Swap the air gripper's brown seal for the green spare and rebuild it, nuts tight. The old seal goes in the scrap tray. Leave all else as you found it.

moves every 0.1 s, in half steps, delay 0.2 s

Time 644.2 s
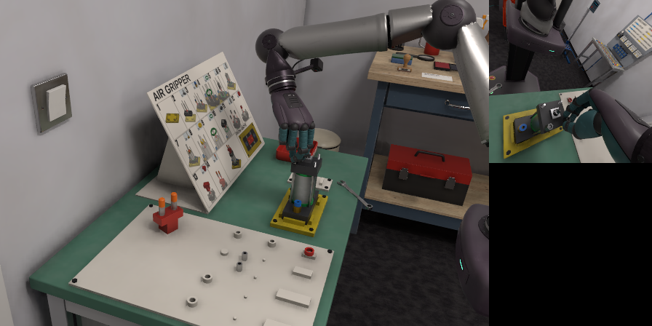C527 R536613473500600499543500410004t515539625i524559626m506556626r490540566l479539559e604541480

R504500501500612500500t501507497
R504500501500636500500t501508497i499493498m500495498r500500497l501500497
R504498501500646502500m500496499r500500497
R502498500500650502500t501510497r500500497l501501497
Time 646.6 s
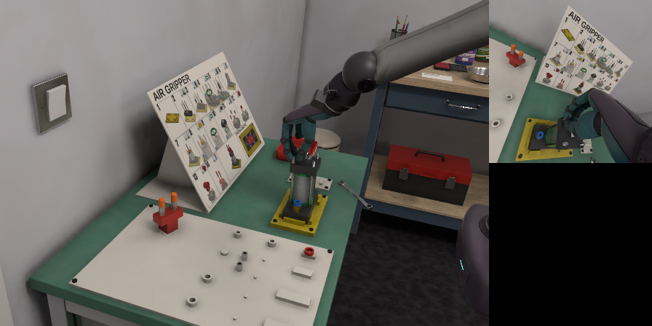C527 R536613473500600499430501571000t513541624i524557626m506550622r490543556l478542551e631516434

R500498502502556498500t504505499i499496499
R500498502502536498500t499500500i500501500
R500498502502518498500t500498500i500502500m500503500
Rt500496500i500505500m500505501
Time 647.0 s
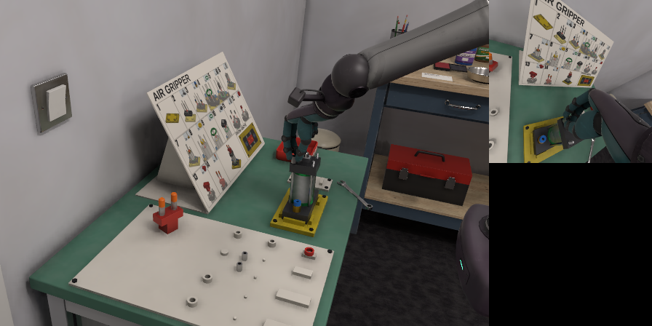C527 R536613473500600499454501589000t512540624i524557626m506550622r490543556l478542551e626516434

Rt502494500i500505500m500509502r500499502l500499502
Rt503494500i500502500m500510503r500499503l500499503
Rt505495500m501508502r500498508l501498506
Rt504497499m501503501l501499504
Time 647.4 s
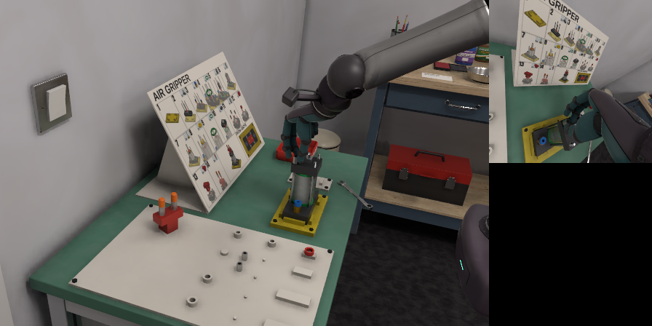C527 R536613473500600500457500590013t512533624i524562626m506559624r490542557l478541552e626516434

Rt501500500r500500504
Rm500499500r500500502l500500502
Rr500500502
hold
Rt500501500r500500502l500500502
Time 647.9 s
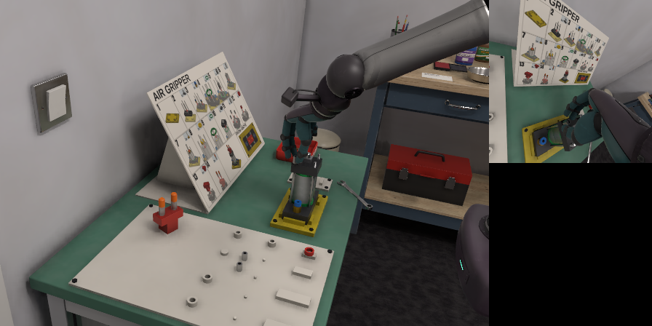C527 R536613473500600500457500590015t515532624i524561626m506561625r490540565l478540558e625516434

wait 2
R504494502500490500500l501499501
R506486503500474502500
R506480503500454502500
R506480501500438502500
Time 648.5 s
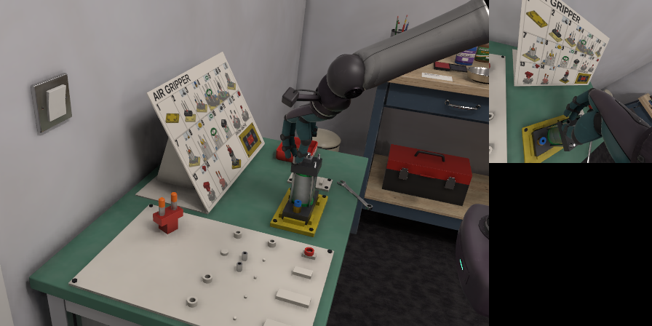C527 R536612473500600500453500588014t515532624i524561626m506561625r490540566l479539560e627516434

R504480501500426500500
R502484500500422500500e537496511
R502486502500424502500
R501492504502426502500
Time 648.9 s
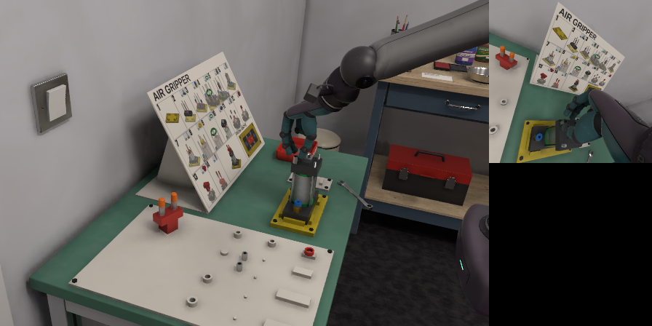C527 R537610473501600499424501565014t515532624i524561626m506561625r490540566l479539560e633515434

R501494504502428502500
R501496504502428502500
R499496504500424502500
R500496502499420504500
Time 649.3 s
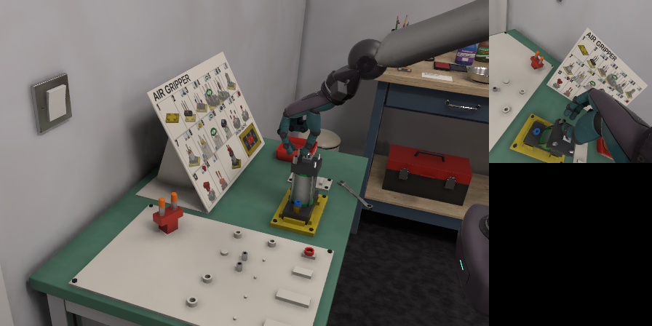C527 R537609473501600500405501531014t515532624i524561626m506561625r490540566l479539560e635515437

R500498502499412504500
R498498500499394504500
R500498500500376502500e464528610
R500498502498362502500
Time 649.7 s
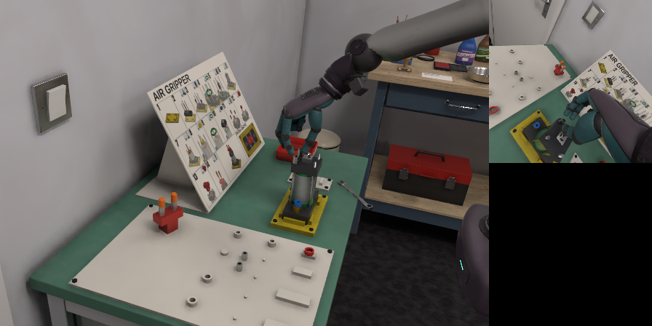C527 R537609473501600501401501485014t515532624i524561626m506561625r490540566l479539560e633517445

R502496502498354502500
R501498504498350502500
R504502502500350500500
R504510502500348500500
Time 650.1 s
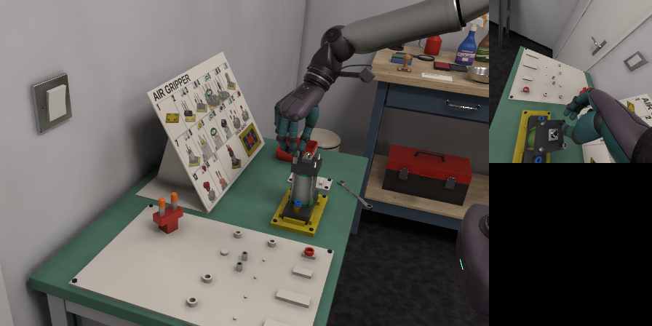C527 R536608473500600500440500420014t515532624i524561626m506561625r490540566l479539560e625524465

R502518502500354498500
R502526502500370498500
R502528502501396496500
R502520500501434496500
